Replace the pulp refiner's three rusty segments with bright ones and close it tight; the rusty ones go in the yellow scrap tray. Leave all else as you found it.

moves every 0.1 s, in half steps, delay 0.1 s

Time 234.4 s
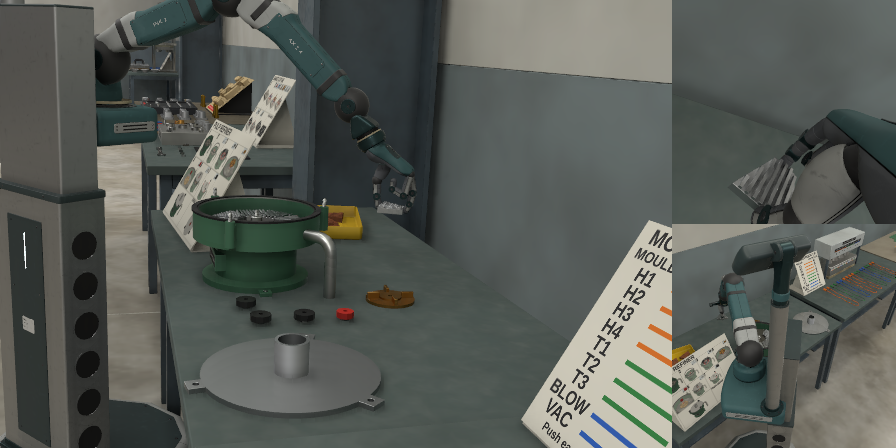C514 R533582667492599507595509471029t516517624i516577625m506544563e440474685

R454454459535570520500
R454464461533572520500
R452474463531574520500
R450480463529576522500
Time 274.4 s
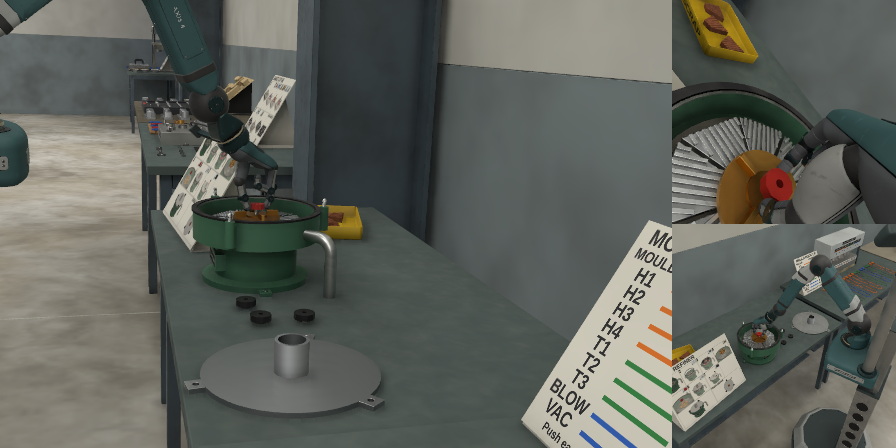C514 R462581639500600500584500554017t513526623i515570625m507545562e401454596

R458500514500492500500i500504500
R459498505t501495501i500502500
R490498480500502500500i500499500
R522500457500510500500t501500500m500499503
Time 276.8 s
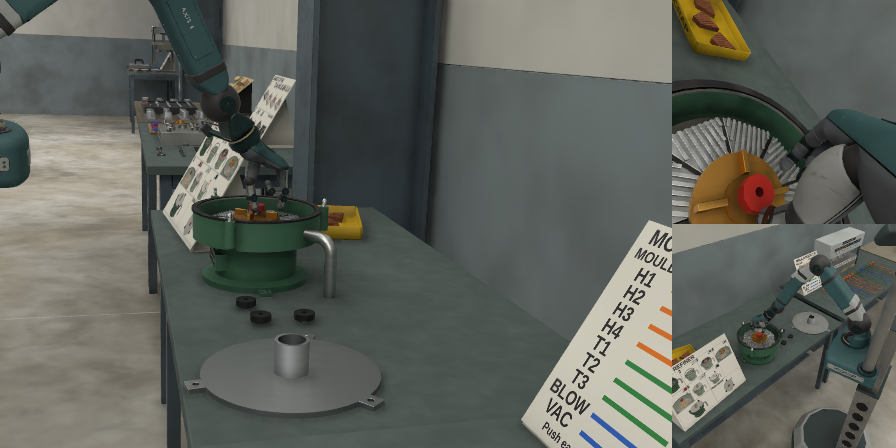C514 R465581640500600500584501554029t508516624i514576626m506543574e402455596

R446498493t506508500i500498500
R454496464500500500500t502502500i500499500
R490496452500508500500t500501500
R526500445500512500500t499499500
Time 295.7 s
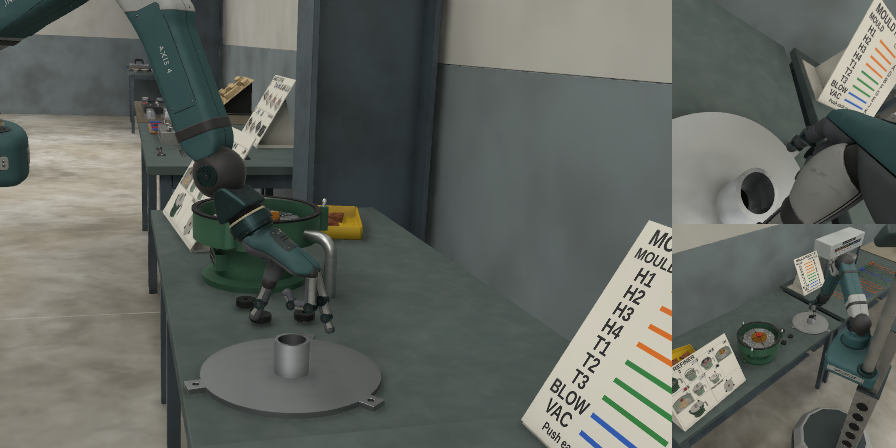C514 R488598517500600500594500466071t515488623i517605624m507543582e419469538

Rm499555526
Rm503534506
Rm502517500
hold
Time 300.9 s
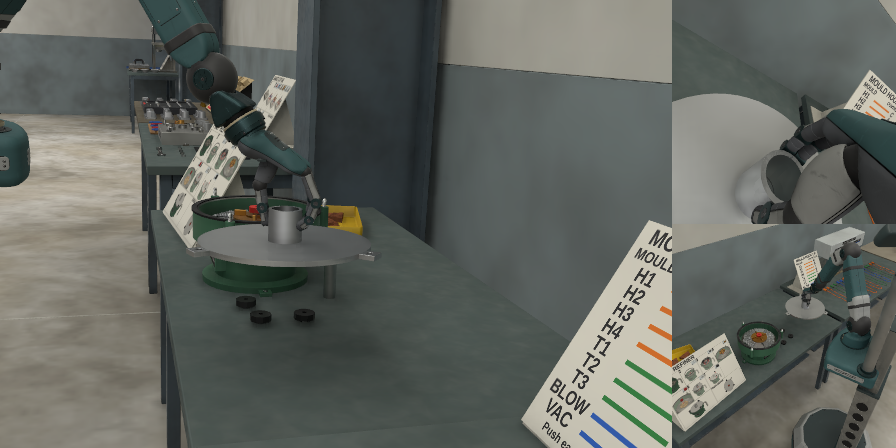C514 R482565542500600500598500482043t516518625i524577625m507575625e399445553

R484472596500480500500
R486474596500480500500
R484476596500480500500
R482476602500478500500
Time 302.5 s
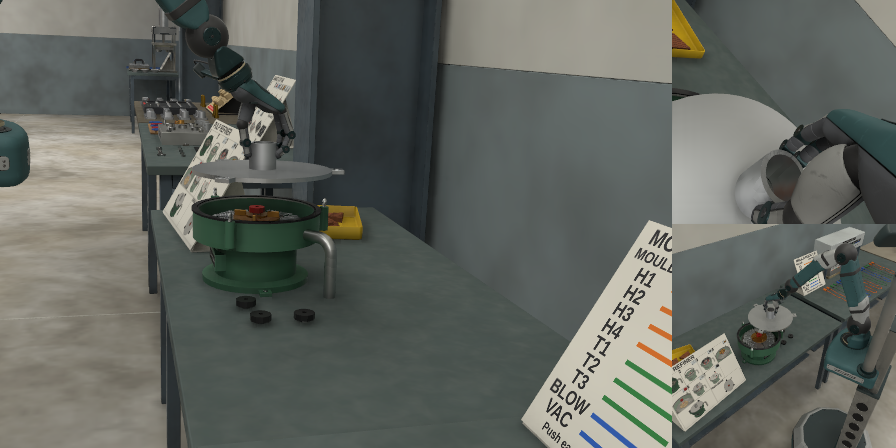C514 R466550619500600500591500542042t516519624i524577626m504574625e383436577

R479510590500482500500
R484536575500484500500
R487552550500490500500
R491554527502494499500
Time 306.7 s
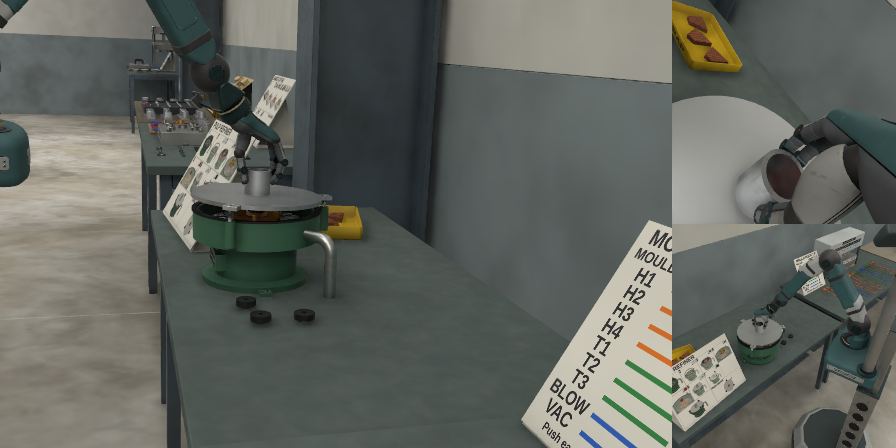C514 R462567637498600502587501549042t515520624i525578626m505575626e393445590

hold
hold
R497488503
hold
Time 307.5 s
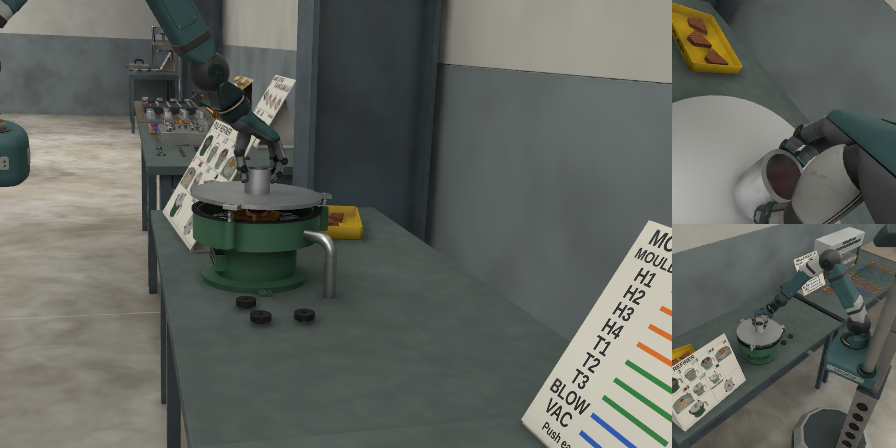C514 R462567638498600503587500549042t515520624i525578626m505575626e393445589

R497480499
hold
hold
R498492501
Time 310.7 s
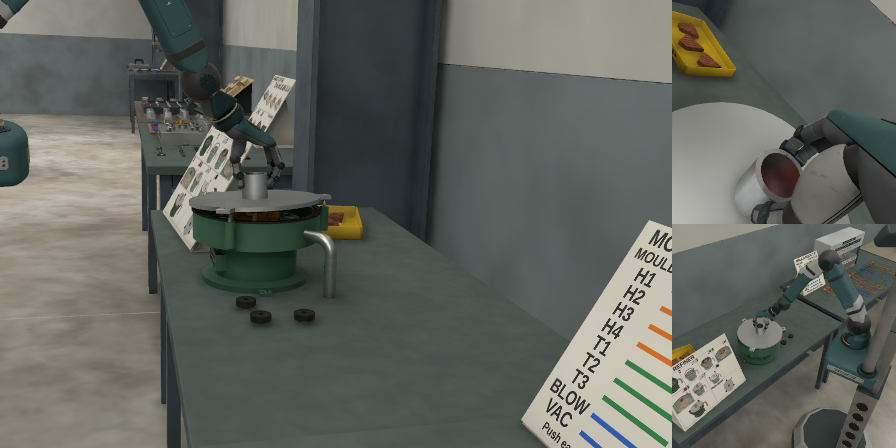C514 R461569637502600508589495546042t517519624i524577626m506574625e394446590

hold
R499504503
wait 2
R501502502
R501498502
hold
R501500504
R503500503
R504500505
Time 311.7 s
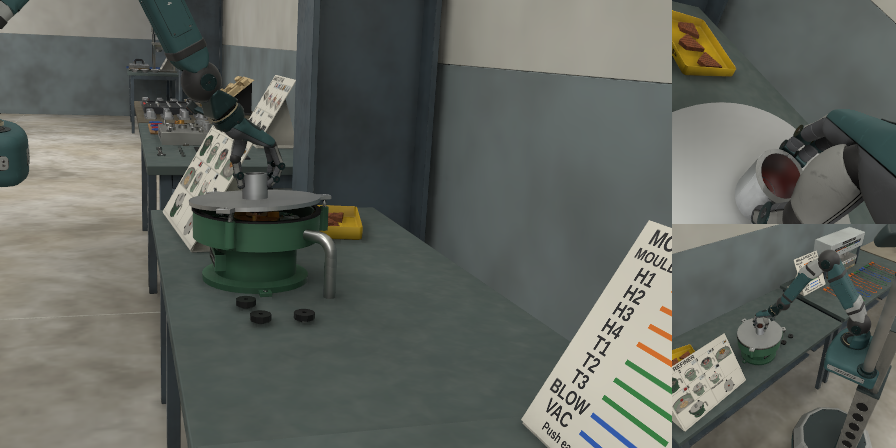C514 R461569637501600508589495546042t516518624i524576625m506573625e394446590

R504500505
R504500505t503545482m500480493
hold
R501500504
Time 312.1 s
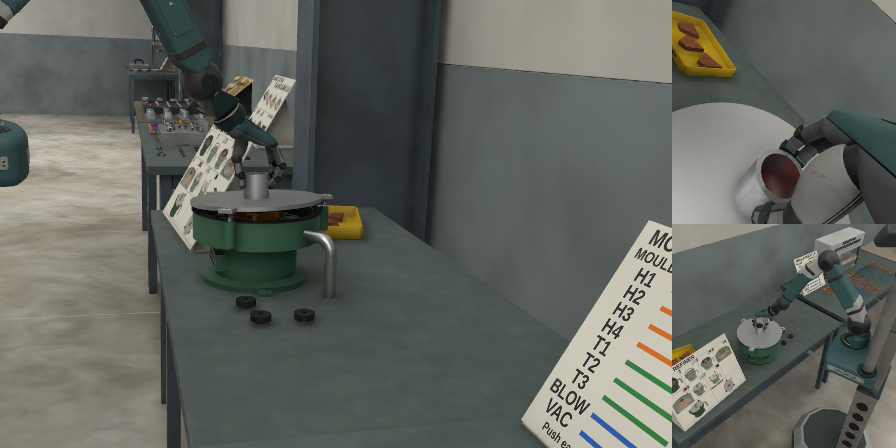C514 R462569638501600508589495546042t516518624i524576625m506573625e394446590

R501500504
R503500503
R503502503
R501502502
R496494500
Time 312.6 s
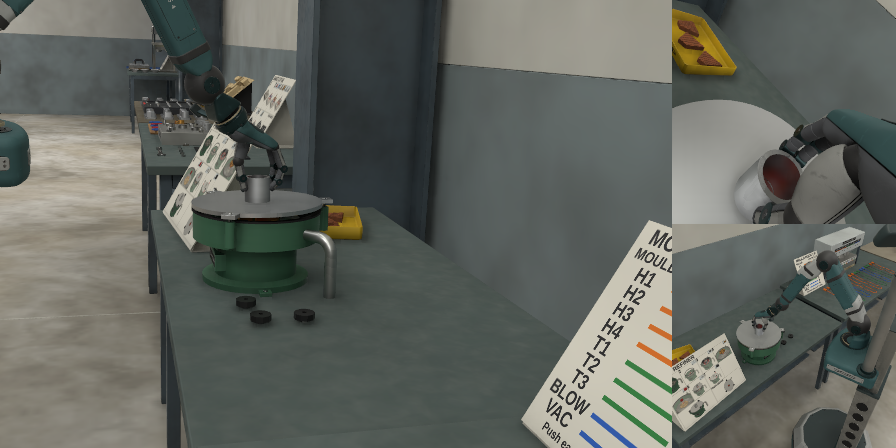C514 R462571638501600508589496546042t515518624i524576625m506573625e395447591

R495492498
hold
hold
R500496500
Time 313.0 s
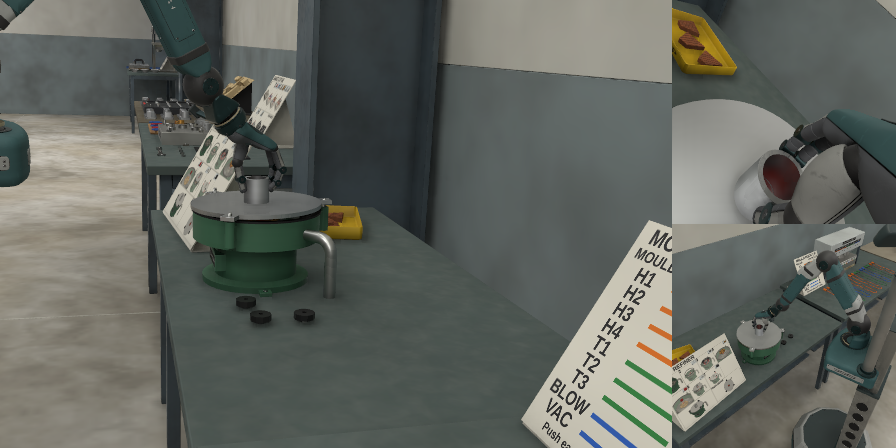C514 R462571638501600508589495546042t515518624i524576625m506573626e396447591

R501508502t503535489i497480495m500485495
Rt501513498i499493499m500495499
Rt500499500i500501500m500501500
Rt500497500i500503500m500503500
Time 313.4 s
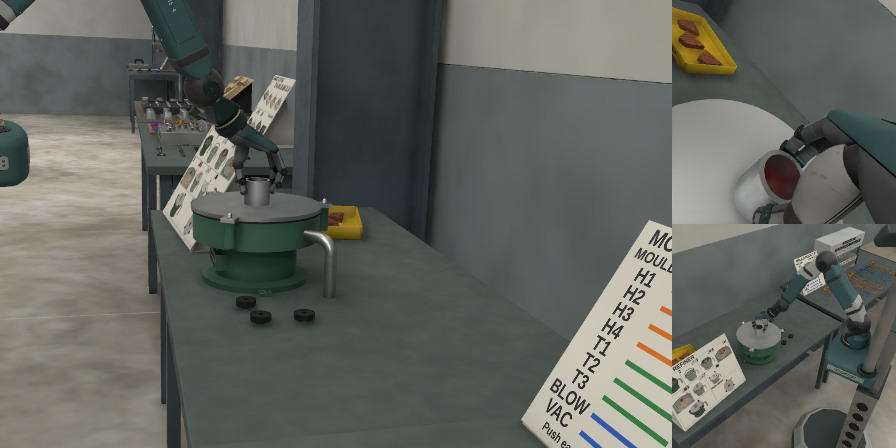C514 R462572638501600508589495546043t514517624i524577625m505574626e396448592

Rt500496500i500505500m500505500
Rt501484499i500517500m501516499
Rt501480499i500518500m501519499
Rt501487499i500510499m501513499
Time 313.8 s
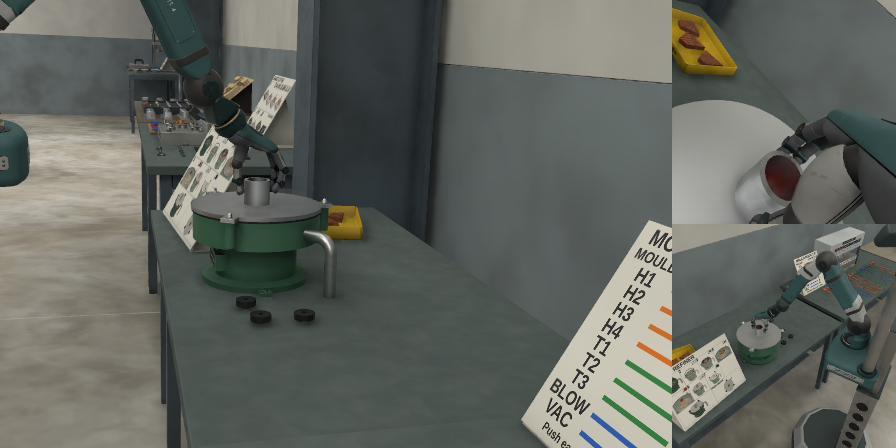C514 R462572638501600508589495546066t515507624i524589626m506586626e396448592

Rt500496500
Ri500499500
Rt500501501
hold
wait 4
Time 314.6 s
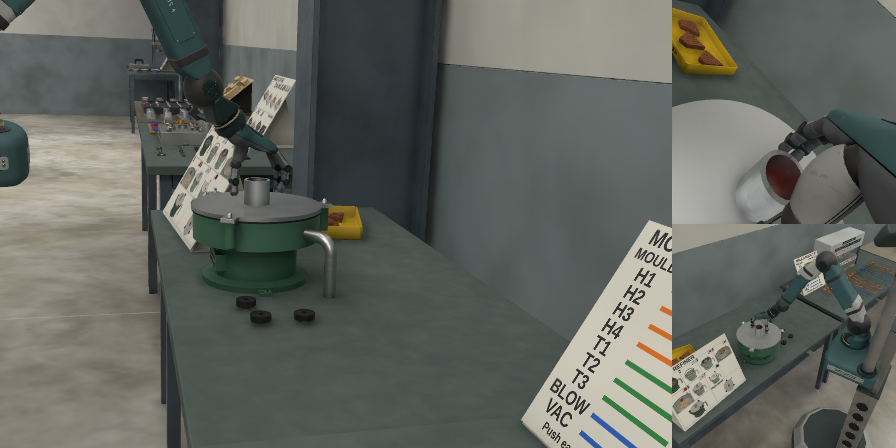C514 R462572638501600508589495546081t515499625i524595625m507594625e396448592

R502500499
R504502499
hold
hold
hold
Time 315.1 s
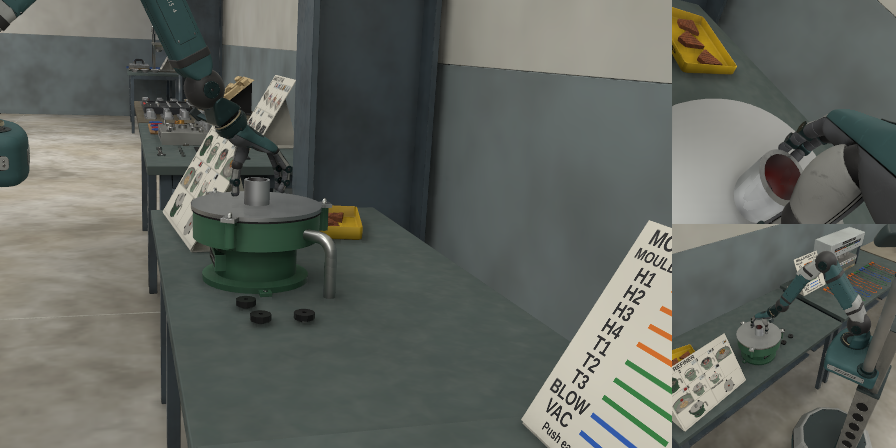C514 R462573638501600508589495546081t515499625i524595625m507594625e397448592

R500484500
R499466498500500500500t500499500i500501500m500501500
R498446490
R494440474498502501500t500494500i500506500m500506500
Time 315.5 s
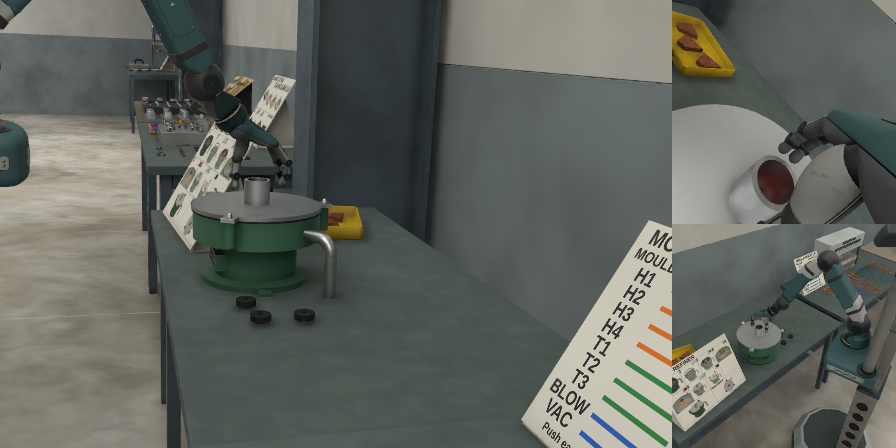C514 R462568638502600508589495546082t515498625i524595625m507595625e395446591

R489468438496508501500
R482506404496512501500t500495500i500505500m500506500
R483530386494516502500t500496499i500504499m500506500
R490536381494518502500t500495499i500504499m500506500
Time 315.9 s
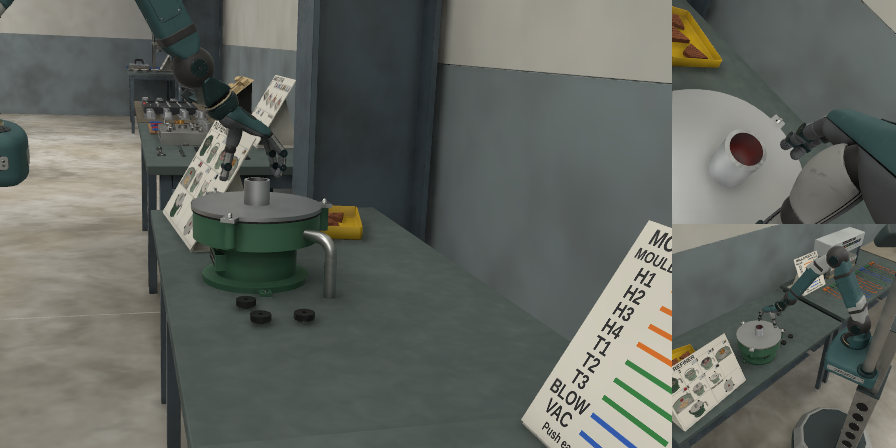C514 R459564623502600506592496540095t515492624i524603625m507601625e389441583

R500538384494520502500
R510546389494520502500
R515566406494516502500
R516586425494512502500
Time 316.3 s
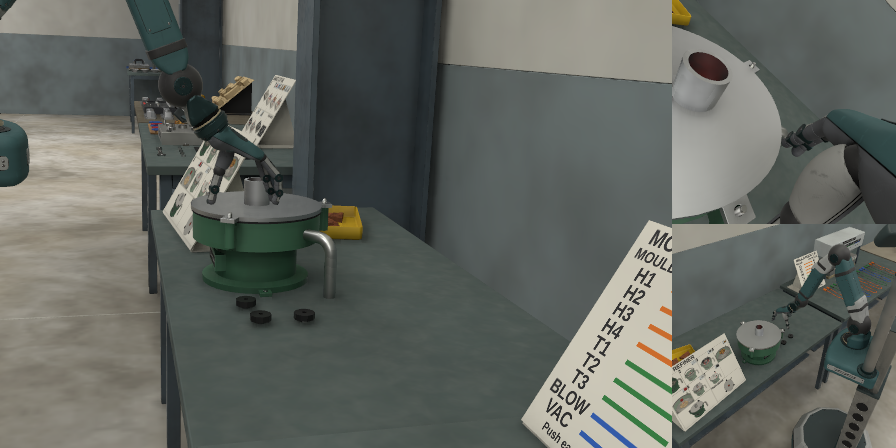C514 R459573601501600502596499527096t515488623i524605624m507606625e393441577

R512604448496508501500
R508612467498506501500
R507608480
R507592491
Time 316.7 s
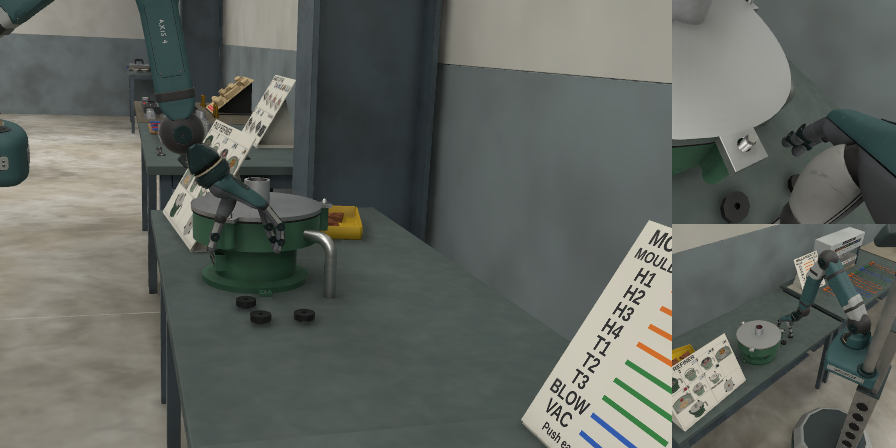C514 R461594592499600500598501521096t515488623i524606624m507606625e410454577

R505568496499500498500
R501546497
R499522498
R499508498
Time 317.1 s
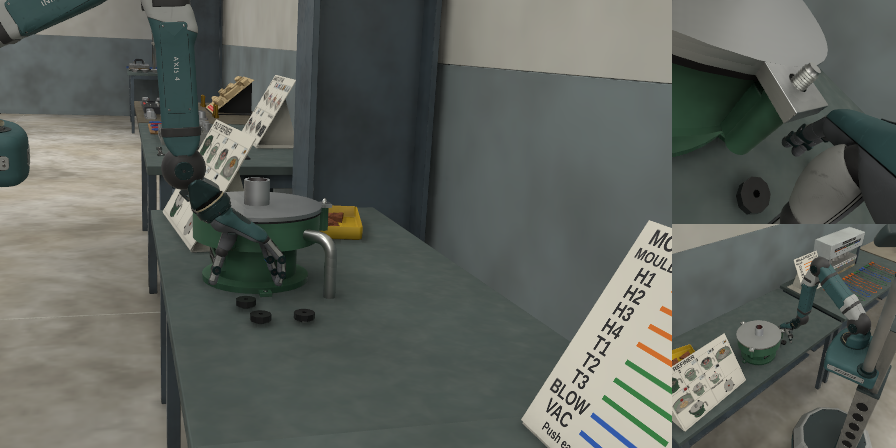C514 R462607591500600500598500521096t515488623i524606624m507606625e420467578

hold
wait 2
Ri498500500m499495500
Ri496500500m498472496
Ri493500499m498447477
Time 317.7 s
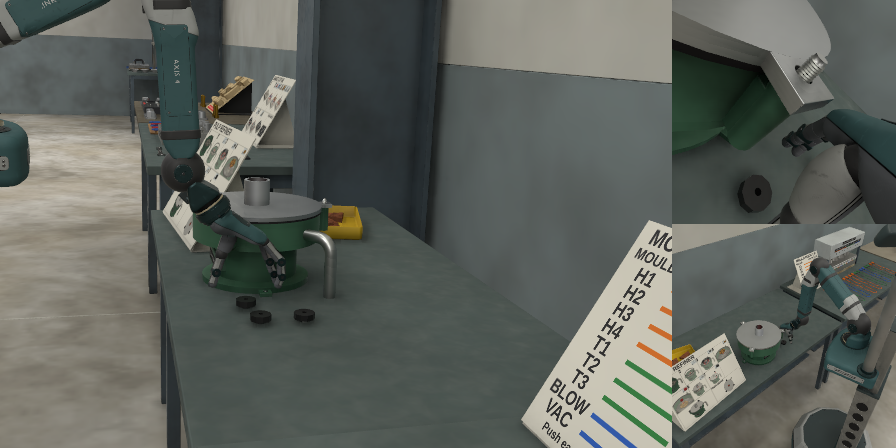C514 R462608591500600500598500521096t515488623i524606624m506605625e421468578

Ri493500499m500448460
Rm502469456
hold
hold
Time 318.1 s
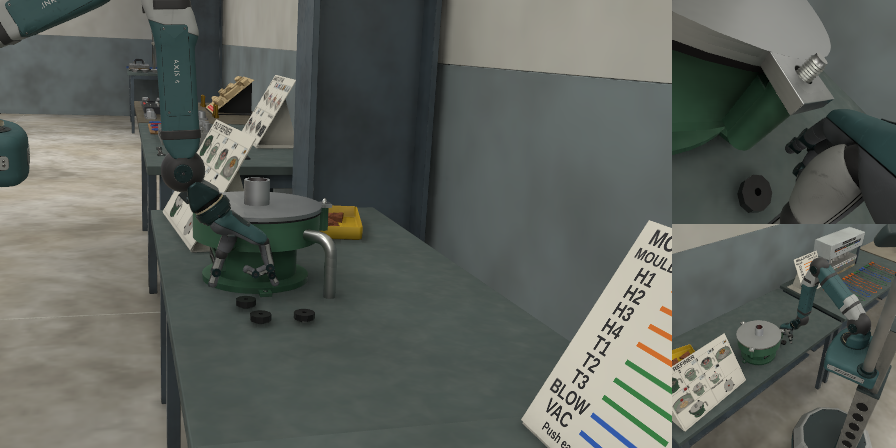C514 R462608591500600500598500521071t515488623i516602625m506546587e421468578

Rm500499496
hold
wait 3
Rt500502501i500499500
Rt500517501i500489500
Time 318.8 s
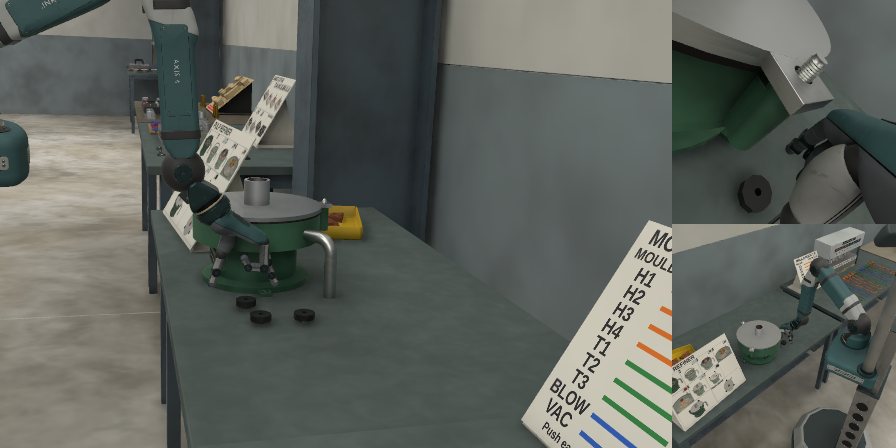C514 R462608591500600500598500521070t515488623i515601625m506543574e421468578

hold
Rt500513500i500492499
Rt500510500i500491500
Rt500506500i500495500
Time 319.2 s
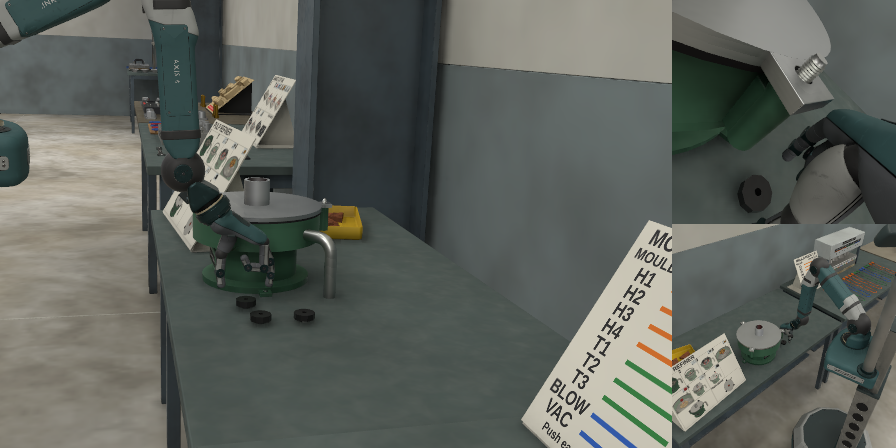C514 R462608591500600500598500521048t515504624i515590625m506543574e421468578

Rt500512500i500489500m500500498
Rt500503500i500499500m501500500
Rt500510499i500491499m500500499
R500506500t500497500i500502500m500500501
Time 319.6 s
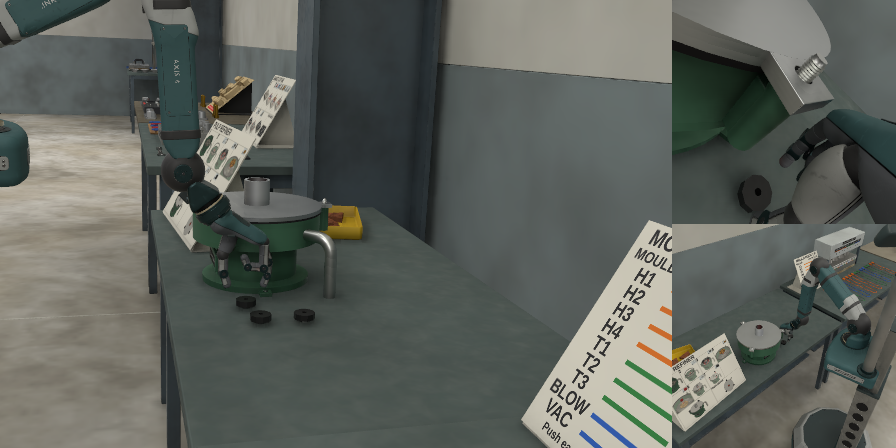C514 R462608591500600500598500521033t515514624i515580626m506543573e421468578

R500514500m500500501
R501526497
R501534497
R499536498
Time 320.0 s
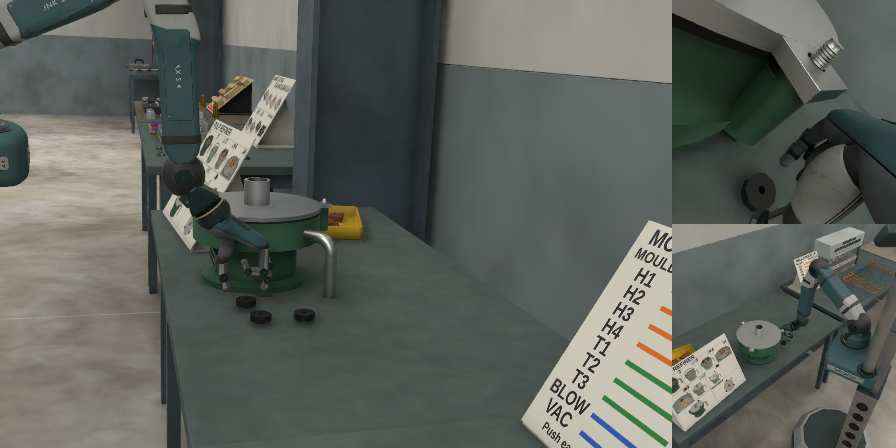C514 R462610591500600500598500521036t515512624i515582626m506543574e422471578

R500528500
R500516500
hold
R500502500
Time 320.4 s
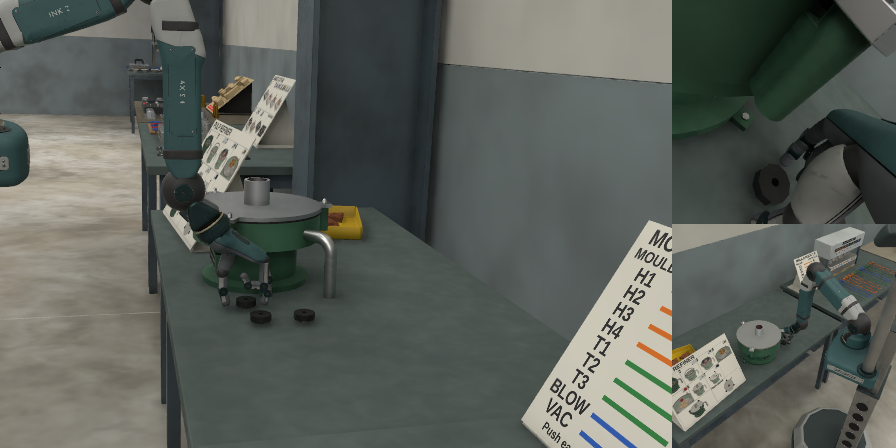C514 R462616591500600500598500521036t515512624i515582626m506543574e425476579

Rt500502500i500499500
Rt500506500i500496500
hold
Ri500495500
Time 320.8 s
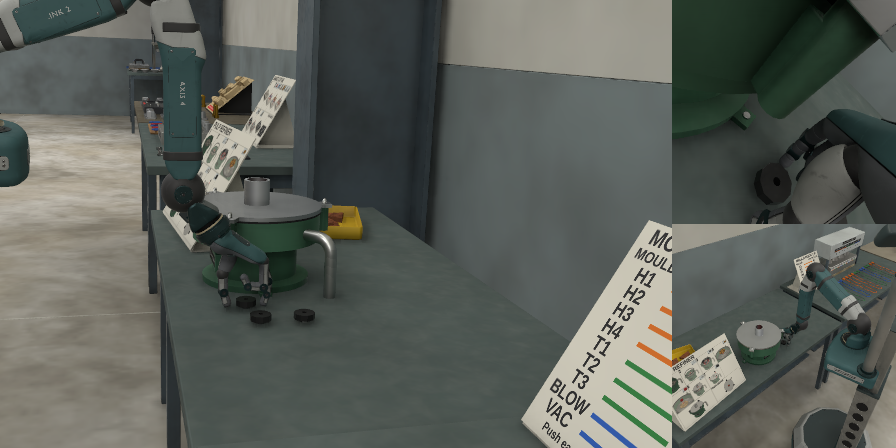C514 R462617591500600500598500521032t515515624i515580626m506543574e425476579

Rt500504500i500495500
Ri500494500
Rt500504500i500494500
Rt500504500i500494500
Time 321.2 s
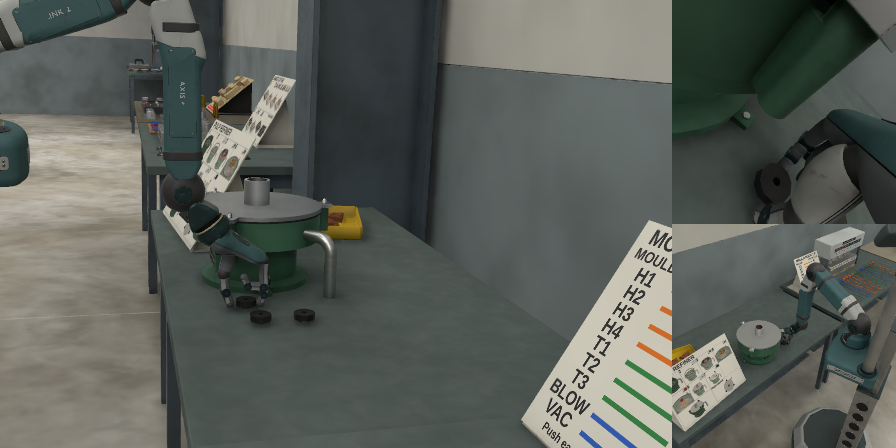C514 R462617591500600500598500521024t515519624i515573626m506543574e425476579

Rt500504500i500494500
Rt500504500i500494500
Rt500501500i500497499
Rt501508498i501490497m500500498
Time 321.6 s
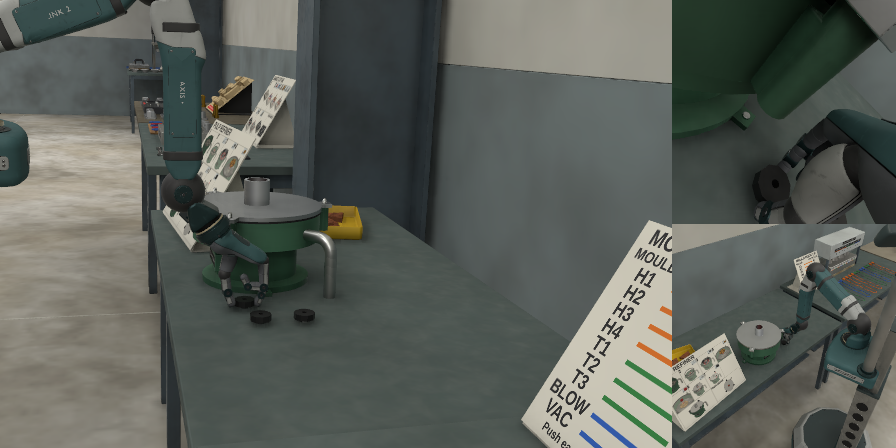C514 R462617591500600500598500521019t515522625i515569626m506543574e425476579

Rt501516496i502484495m500500497
Rt501521494i502481494m500500497
Rt501520495m500500497
Ri503481494m500500497
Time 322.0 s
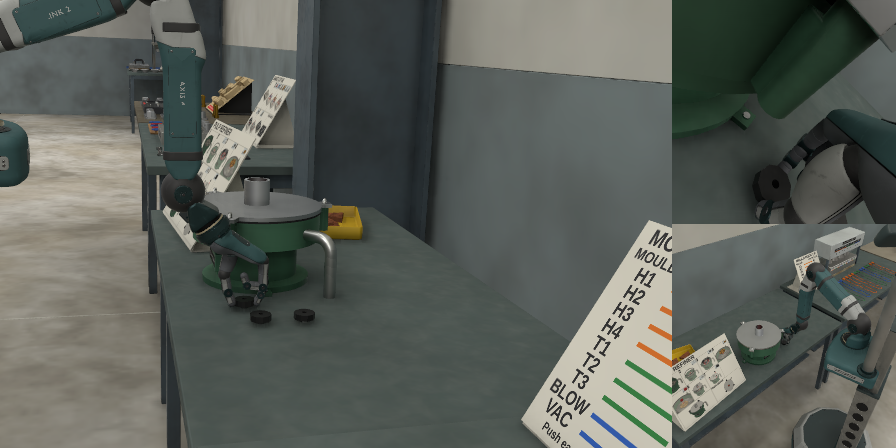C514 R462617591500600500598500521017t515523624i515567625m506543571e425476579

Rm500500497
Rm500500497
hold
Rm500500497
R500492500
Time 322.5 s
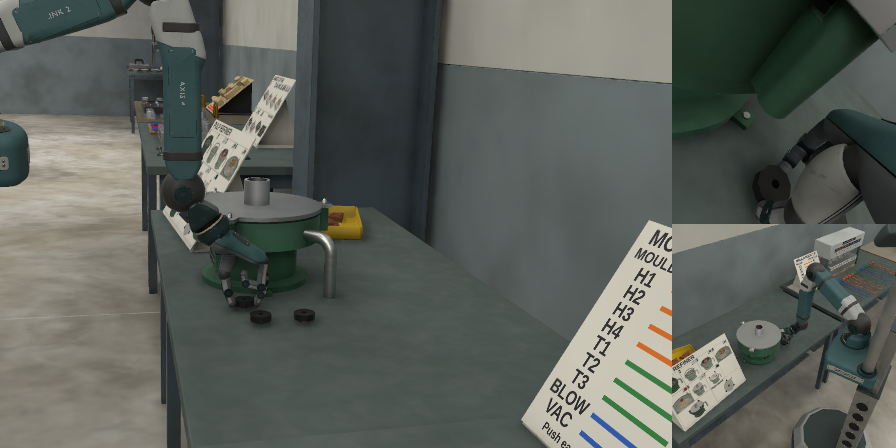C514 R462617591500600500598500521018t515523624i516567625m507544567e425476579

R500480500t502520495m500500497
R500458500
R498436501
R498414501m500501499
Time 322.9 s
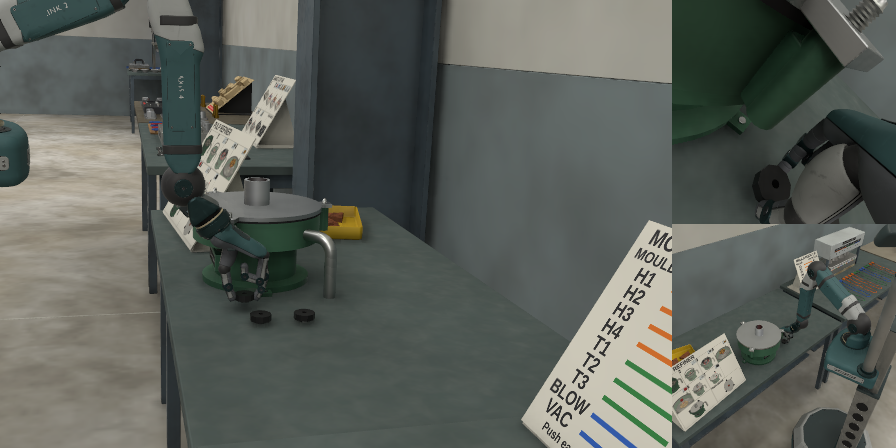C514 R462613591500600500598500521018t515523624i516567625m507544564e423472579

R496402500
R494392500
R493388503
R490390513500496500500
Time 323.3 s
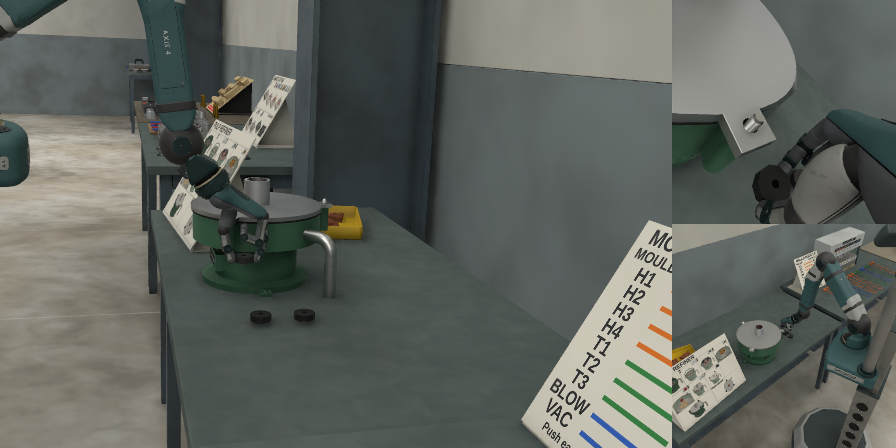C514 R462593591500600500598500521018t515523624i516567625m507544563e411455576

R486392525500492500500
R479408540500488500500
R472434554501486502500
R474468549501488502500
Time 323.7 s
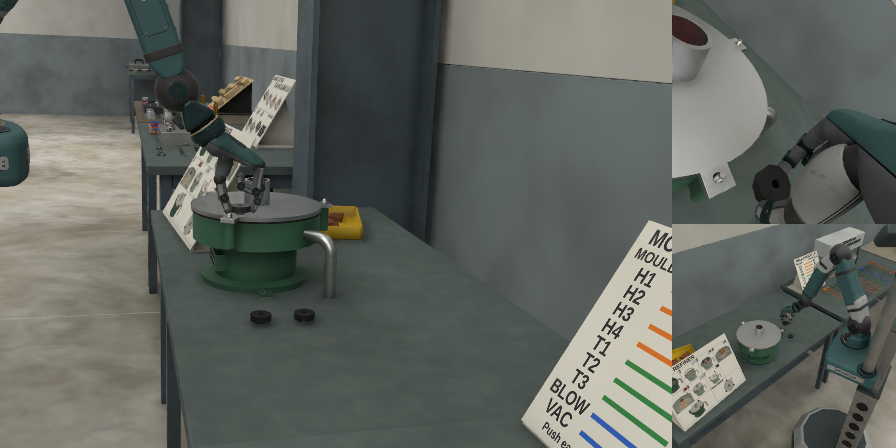C514 R459571595501600500597499526018t515523624i516567625m507545563e392440574

R485500532501492502500
R493514516
hold
hold
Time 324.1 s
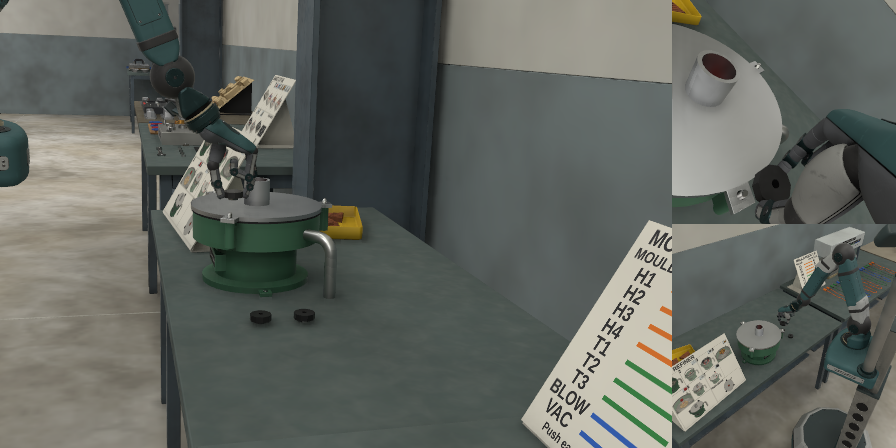C514 R455569602500600500595500532018t515523624i516567625m507545563e389439576

hold
R499502503
R498512505500498500500
R492520507500496500500
